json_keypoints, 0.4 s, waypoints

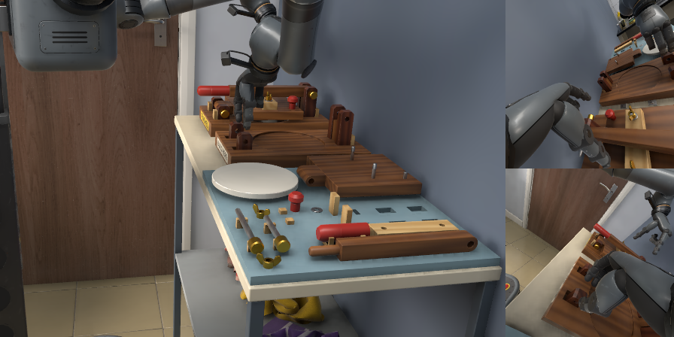R 430 -24 903, -2 3 -100, 22 97 2, 32, tips 17 23 124, 26 71 124, 6 71 125, -13 40 66. L 652 234 978, 8 -19 -98, -39 90 -21, 71, tips 17 13 122, 29 -106 124, 6 -44 75, -13 -40 67. Base. Camera -91 -1167 1246, 41 85 -34, 91 -41 6
{"right": {"points": [432.9, -27.2, 1023.1, 424.5, -49.1, 902.6, 436.0, 1.2, 903.7], "thumb": [16.7, 22.7, 123.6], "index": [25.7, 70.8, 124.4], "middle": [5.6, 70.8, 124.6], "ring": [-13.1, 40.3, 66.3]}, "left": {"points": [642.0, 257.4, 1095.1, 634.1, 274.9, 968.2, 669.5, 193.1, 987.4], "thumb": [16.9, 13.0, 121.8], "index": [29.0, -105.6, 123.6], "middle": [5.6, -43.8, 74.9], "ring": [-13.1, -39.9, 66.6]}, "base": [0.0, 0.0, 0.000]}

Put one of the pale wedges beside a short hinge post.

{"right": {"points": [432.7, -27.6, 1124.5, 424.4, -49.4, 1004.1, 435.9, 0.8, 1005.2], "thumb": [16.6, 22.1, 123.6], "index": [25.8, 70.7, 124.4], "middle": [5.6, 70.9, 124.5], "ring": [-13.3, 40.0, 66.0]}, "left": {"points": [642.6, 258.4, 1095.9, 634.7, 276.0, 969.0, 670.2, 194.1, 988.2], "thumb": [16.9, 12.7, 121.9], "index": [29.1, -105.7, 124.0], "middle": [5.6, -44.1, 75.0]}}
